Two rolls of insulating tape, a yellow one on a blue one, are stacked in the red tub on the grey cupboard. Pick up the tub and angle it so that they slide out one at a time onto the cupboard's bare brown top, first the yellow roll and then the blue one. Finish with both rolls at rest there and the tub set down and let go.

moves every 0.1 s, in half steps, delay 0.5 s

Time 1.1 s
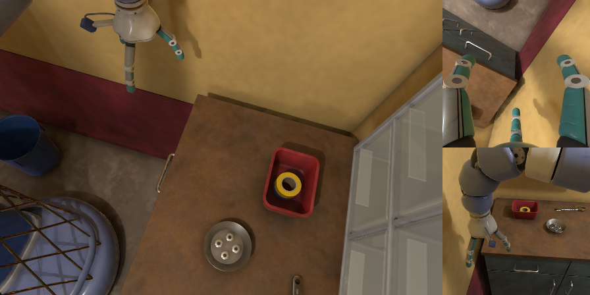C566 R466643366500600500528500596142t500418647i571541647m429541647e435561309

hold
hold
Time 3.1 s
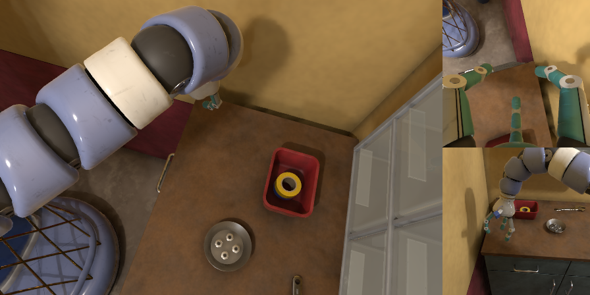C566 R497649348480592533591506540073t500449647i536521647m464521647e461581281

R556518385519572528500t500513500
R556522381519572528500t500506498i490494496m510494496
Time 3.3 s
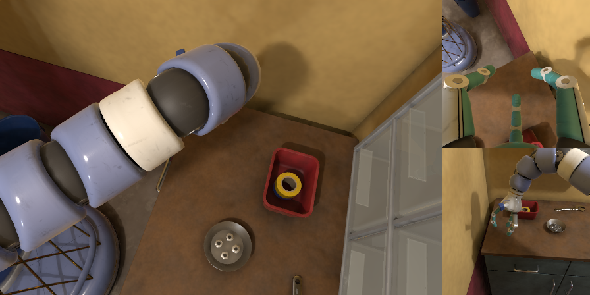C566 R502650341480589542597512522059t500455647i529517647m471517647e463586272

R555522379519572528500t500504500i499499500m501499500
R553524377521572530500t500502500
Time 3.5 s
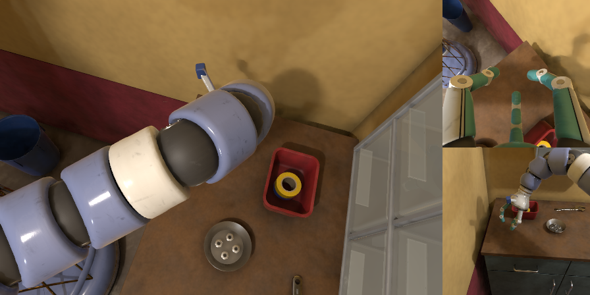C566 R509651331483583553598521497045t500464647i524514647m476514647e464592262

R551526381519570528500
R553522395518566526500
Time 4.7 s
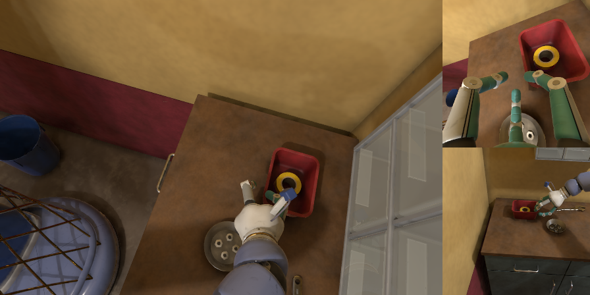C566 R532659291515567573550559436033t500475646i521512647m479512647e456614227

R498496501
R497496502
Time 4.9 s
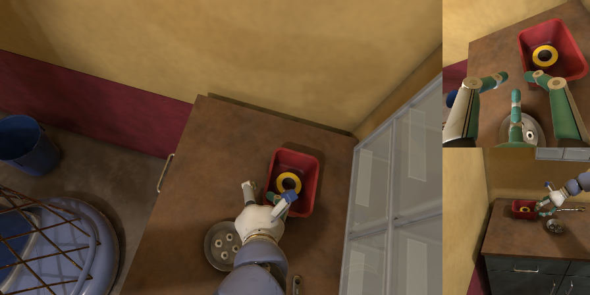C566 R532659291515567573550558436033t500475646i521512647m479512647e456614227

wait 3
R513516508
R524534513
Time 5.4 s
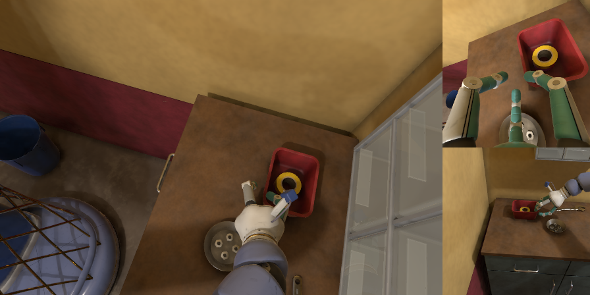C566 R532658291515567573550558436033t500475646i521512647m479512647e456614227

R527548518
R521554520
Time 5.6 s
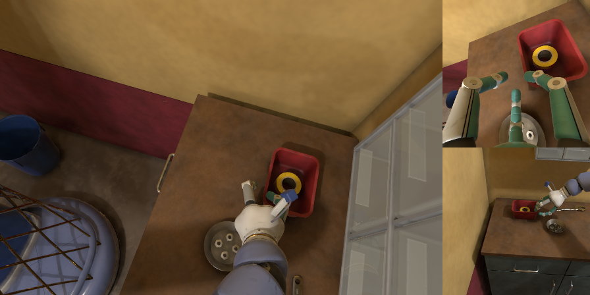C566 R532658291515567573550558436033t500475646i521512647m479512647e456614227

R513550522
R512546524
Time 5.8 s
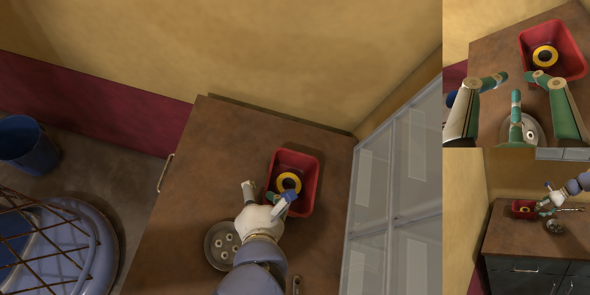C566 R532659292515567573550558436033t500475646i521512647m479512647e456614227

R514538524
R517532520
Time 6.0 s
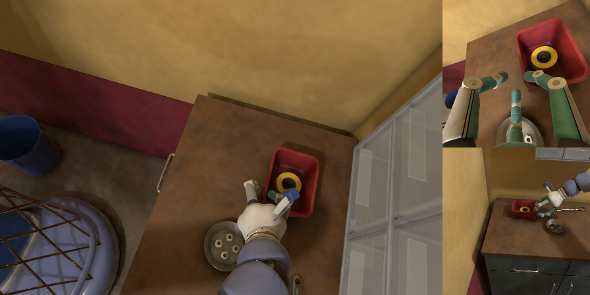C566 R535663293514567573550559437033t500475646i521512647m479512647e460613226

R514518512
hold
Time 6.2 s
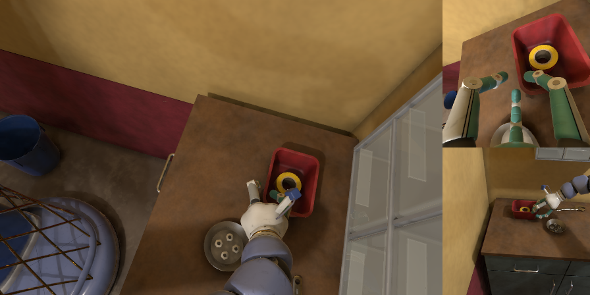C566 R536667295514567573550559437033t500475646i521512647m479512647e462612226

hold
hold
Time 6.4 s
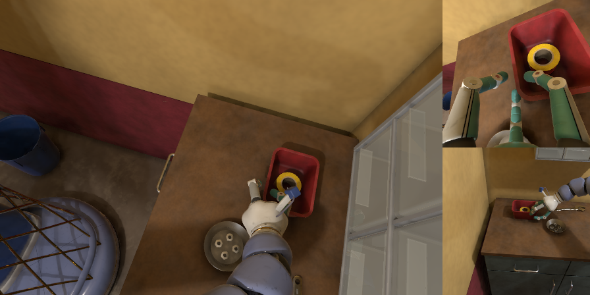C566 R537671297514567573550559437033t500475646i521512647m479512647e464611227

hold
hold
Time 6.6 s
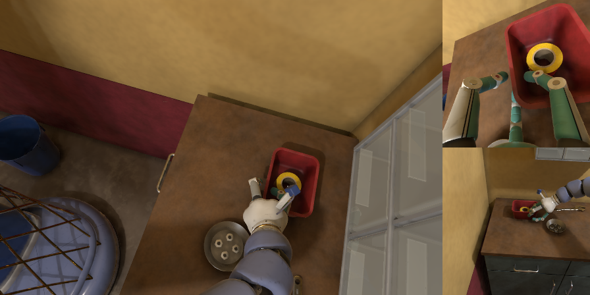C566 R539672298515566573550559437033t500475646i521512647m479512647e467608226

R498500501
R498502501
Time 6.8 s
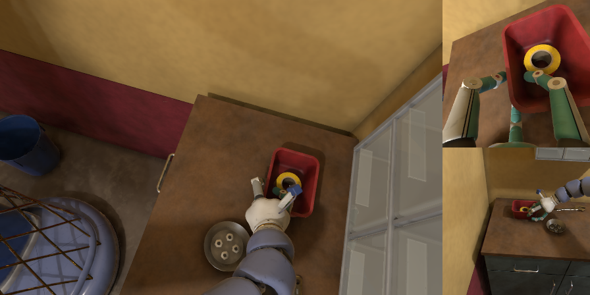C566 R539673298515567573550558436033t500475646i521512647m479512647e467608227

hold
hold
hold
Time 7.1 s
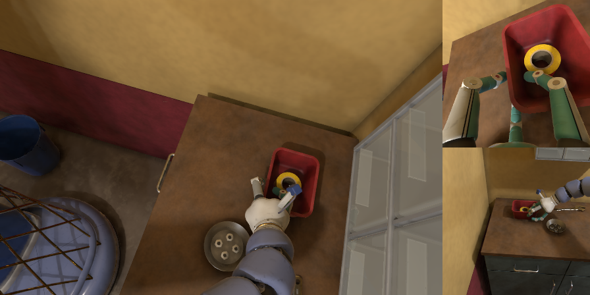C566 R539673298515567573550558436033t500475646i521512647m479512647e467608227

hold
Ri491495499
Ri484491492
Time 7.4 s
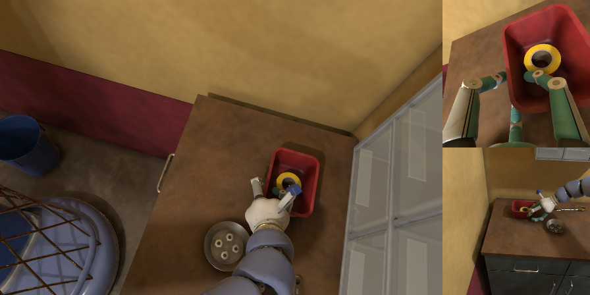C566 R539673298515567573550558436033t500475646i521512647m479512647e467608227

Ri485491492
Ri485492491
Ri486492490
Ri487493489
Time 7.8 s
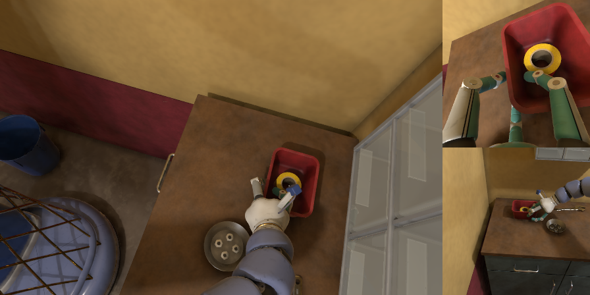C566 R539673298515567573550558436032t500475646i520511647m479512647e467608227

Ri487492488
Ri488493488
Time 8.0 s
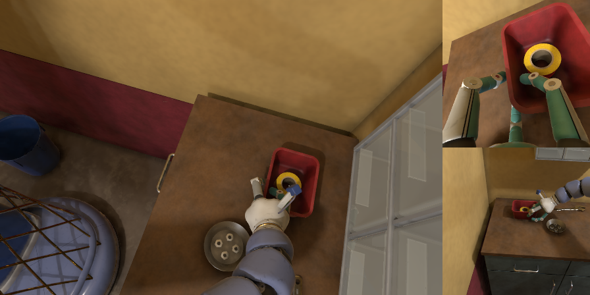C566 R539673298515567573550558436023t500475646i508505642m479512647e468608227

Ri488493488
Ri488492488
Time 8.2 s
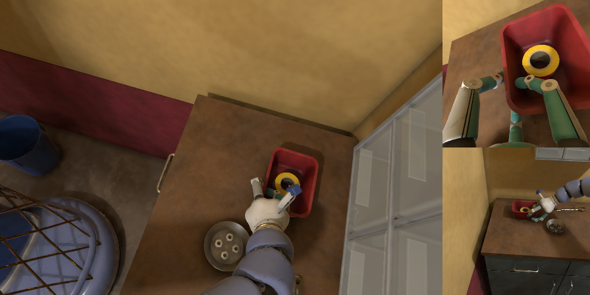C566 R539673298515567573550558436020t500475646i503502638m478511647e468608227

hold
hold
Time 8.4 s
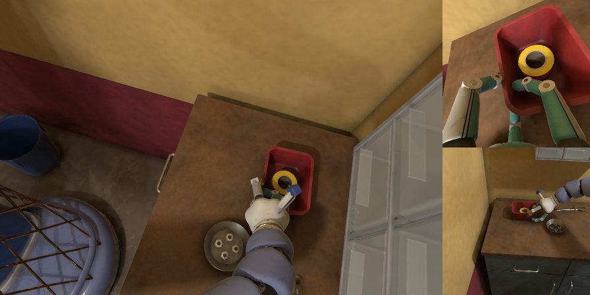C566 R539673298515567573550558436019t500475647i499500635m476510647e468608227

hold
hold
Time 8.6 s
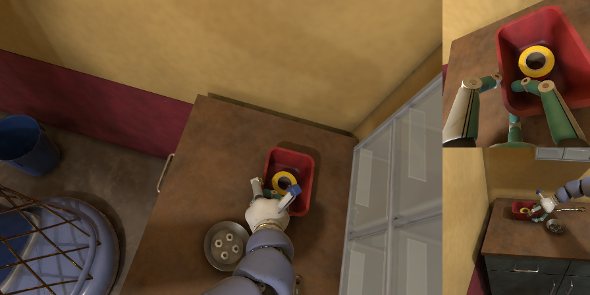C566 R539673298515567573550558436020t500474647i499500635m475509647e468608227

R498496501
hold
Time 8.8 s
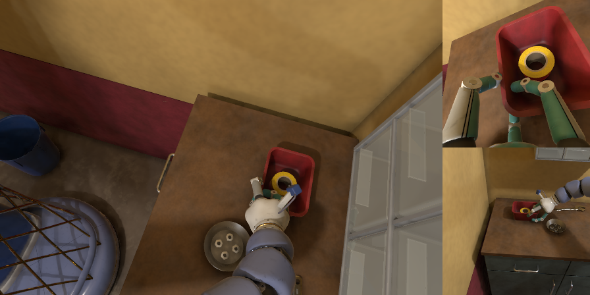C566 R539673298515567573550558436021t500474647i498499634m474509647e468608227

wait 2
R484478509497498500500e486500508
R470456516493496500500e472500522
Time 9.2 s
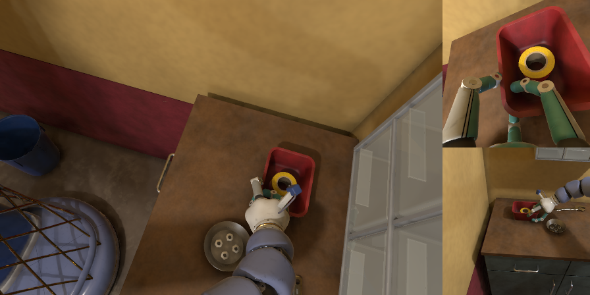C566 R539673298515567573550558436021t500474647i498499634m474509647e468608227

R451438527485490503500
R443432530476482504500
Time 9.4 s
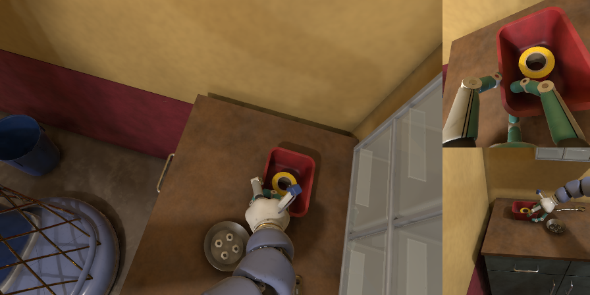C566 R539673298515567573550558436021t500474647i498499634m474508647e468608227

R444438532469476505500
R450450530465472505500
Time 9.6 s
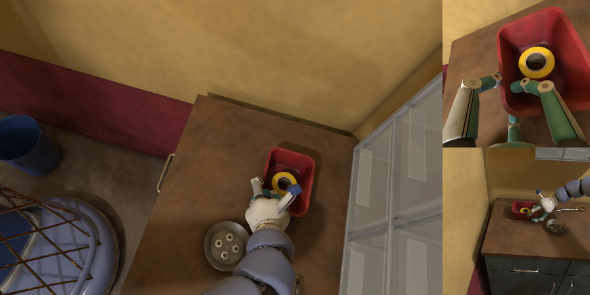C566 R539673298515567573550558436021t500474647i498499634m474508647e467608227

R462458529463470506500
R468464527463468506500
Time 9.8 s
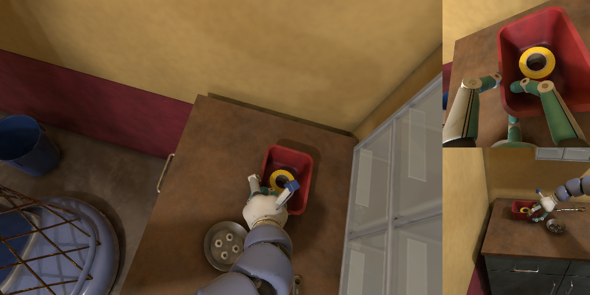C566 R534667301512571570552556435022t500474647i498499634m474508647e463608230

R473468528462468505500
R479466527461468500500
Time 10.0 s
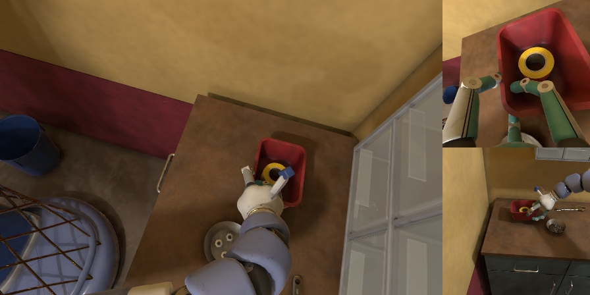C566 R529662303507577564555550434022t500473647i498499634m474508647e461606235

R482470530461468500500
R483472529462468497500
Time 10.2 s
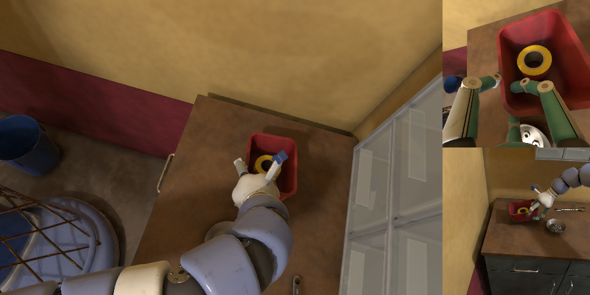C566 R527660304502581558559546433022t500473647i498499634m474508647e463601240

R486476529466472497500
R488478525471474496500
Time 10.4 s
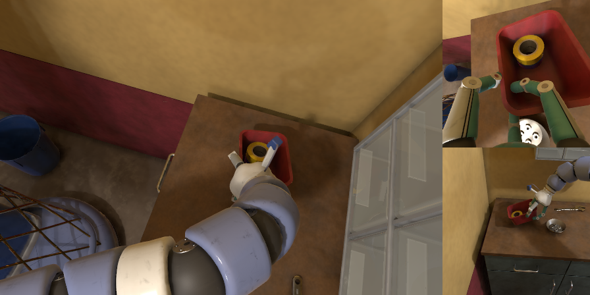C566 R524658306496587550564540435022t500473647i498499634m474508647e466595245

R491484516
R494488509489490498500
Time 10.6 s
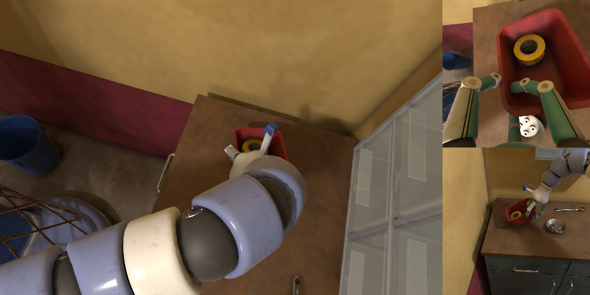C566 R523656308492592540570533437022t500473647i498499634m474508647e469587250

hold
hold
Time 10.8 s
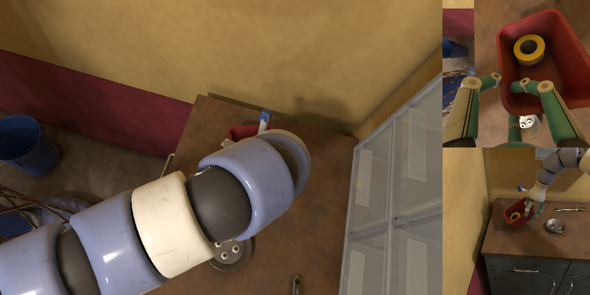C566 R522654310490595529575526440022t500473647i498499634m474508647e472579256

hold
hold
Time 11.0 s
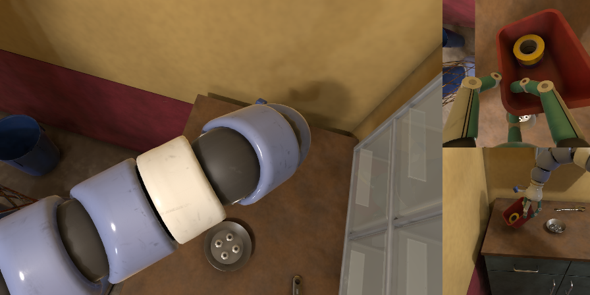C566 R521653312489597522579522443022t500473647i498499634m474508647e474573260

R500496493496496498500
R502492482491492497500
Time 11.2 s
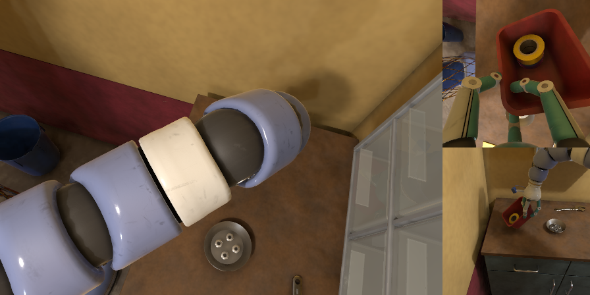C566 R521652312489597520580520444022t500473647i498499634m474508647e474571261

R508488465479484495500
R510484454470476492500
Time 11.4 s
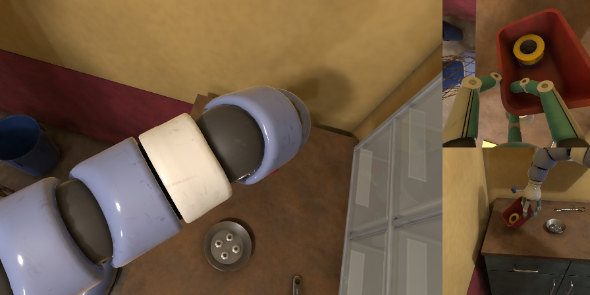C566 R521652312489597520580520444022t500473647i498499634m474508647e474571261

R508486448463472489500
R505488448459470487500
R500494451458472485500
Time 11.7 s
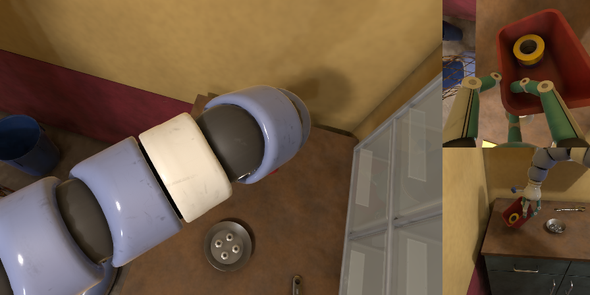C566 R521652311490598518581519445022t500473647i498499634m474508647e474570261

R497496458457472484500
R493504461457472481500
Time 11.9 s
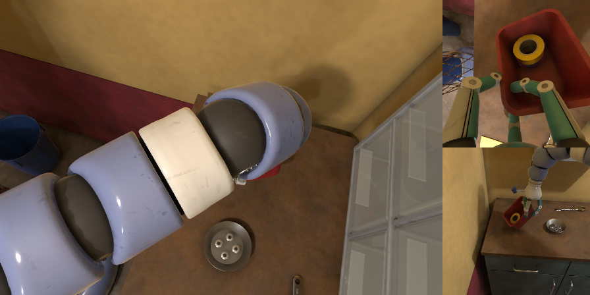C566 R522652308490599513583515447022t500473647i498499634m474508647e476565263

R487506468458474478500
R485512471460476474500
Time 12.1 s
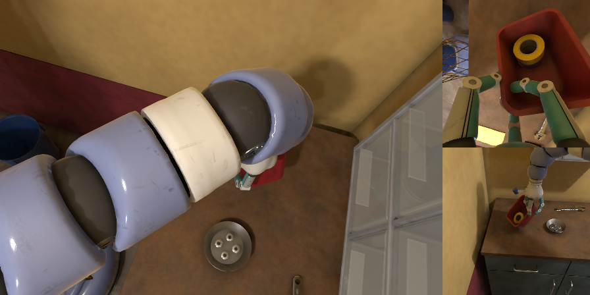C566 R523651302494600499589505454023t500473647i498498634m474508647e476559266

R478516479461478471500
R474516487459480470500
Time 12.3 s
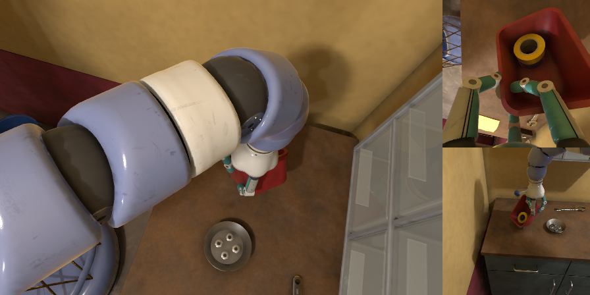C566 R523651298499599487592496461023t500473647i498498634m474508647e475554271

R471514496458482468500
R464508511458488468500
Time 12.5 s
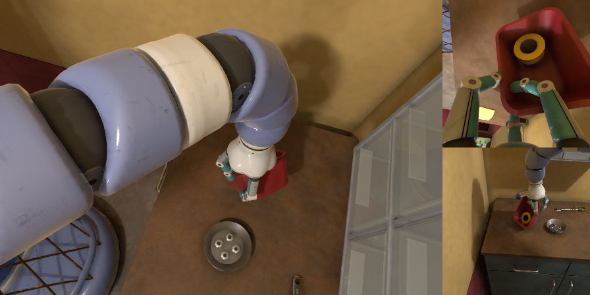C566 R523651295506597476594487470023t500472647i498498634m474508647e473550276

R462498526459492465500
R462494536460496464500
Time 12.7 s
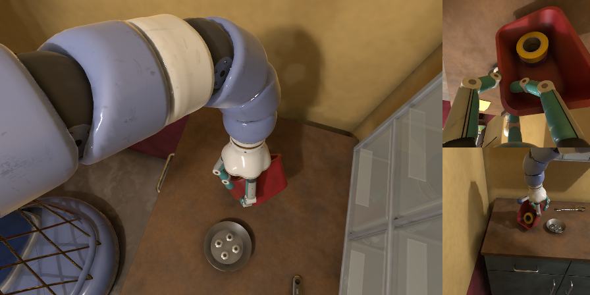C566 R522653292514593467595477477023t500472647i498498634m474509647e469549282

R463494538464498466500
R484494519484500484500
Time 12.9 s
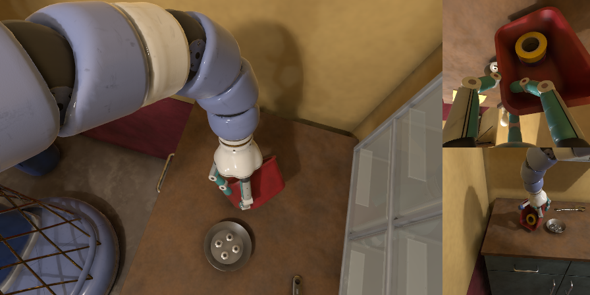C566 R521654292522589460594470484023t500472647i498498634m474509647e463550288

R503500493506500505500
R517498476518502515500
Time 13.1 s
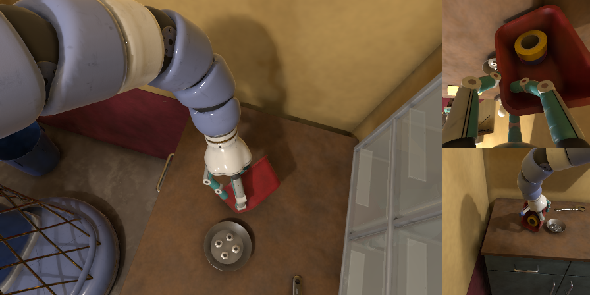C566 R518654292531582451591460491023t500472647i498498634m474509647e457554294

R516498477518500515500
hold
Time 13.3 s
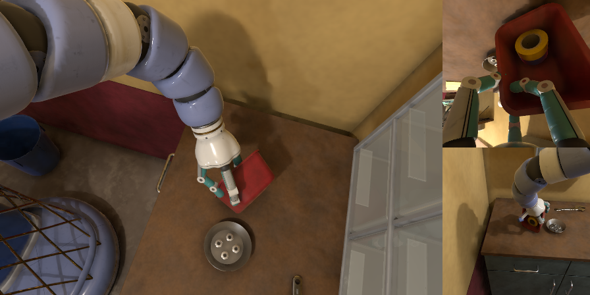C566 R515653295540570442586449498023t500472647i498498634m475509647e451560300

hold
hold
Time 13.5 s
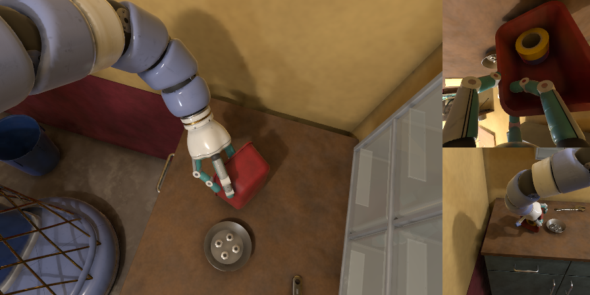C566 R515653296541569441585448499023t500472647i498498634m475509647e450562301

R500496500
hold
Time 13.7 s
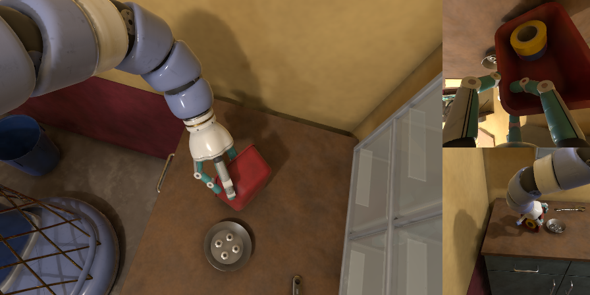C566 R516654294538574444588452496023t500472647i498498634m475509647e454558297

hold
R486494515486500488500
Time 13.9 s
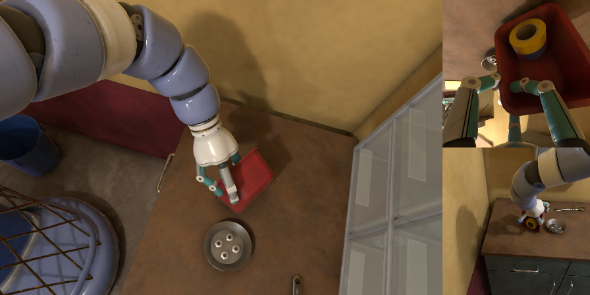C566 R516654294537576446589454496023t500472648i498498634m475509647e454557296

R477492526475502478500
R486496515488500489500
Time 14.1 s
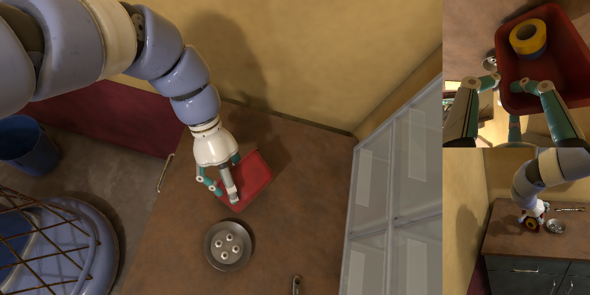C566 R516654294536576446589454495023t500472648i498498634m475509647e455557296

R506500491509500506500
R520498476519500513500
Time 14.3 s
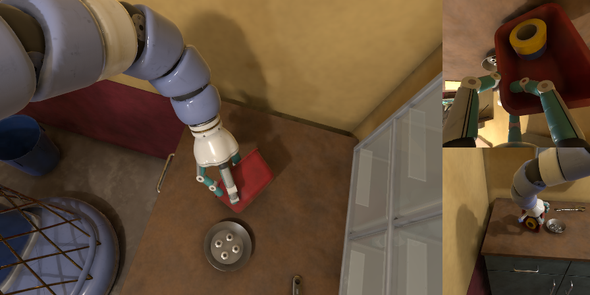C566 R517654293536576446589454495023t500472648i498498634m475509647e455557296

hold
R501502494
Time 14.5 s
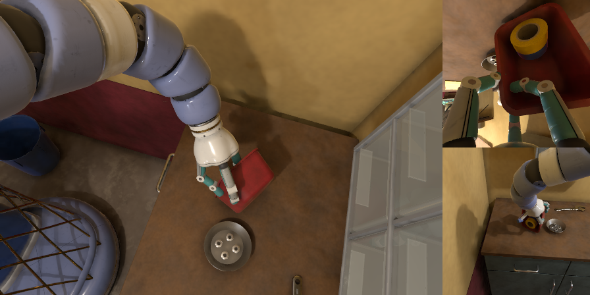C566 R516653295540571442587450498023t500472648i498498634m475509647e452560299

R497498500
hold
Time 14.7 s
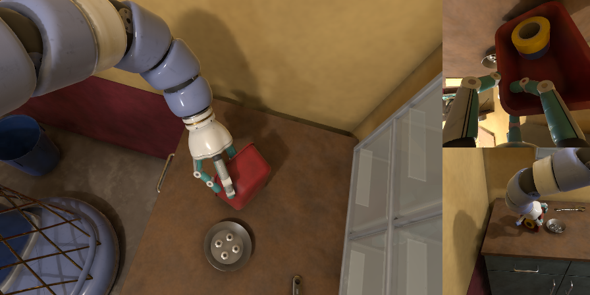C566 R514653296541569440586448499023t500472648i498498634m475509647e451561300

hold
hold
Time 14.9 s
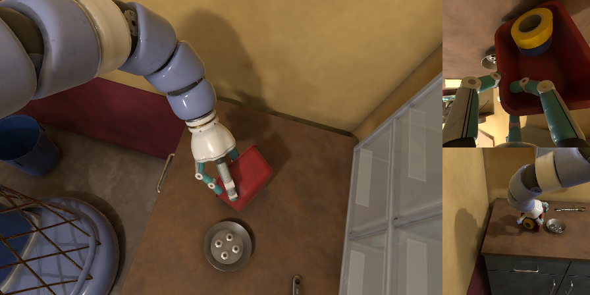C566 R517653294537574445588452496023t500472648i498498634m475509647e454558296

hold
R496498498
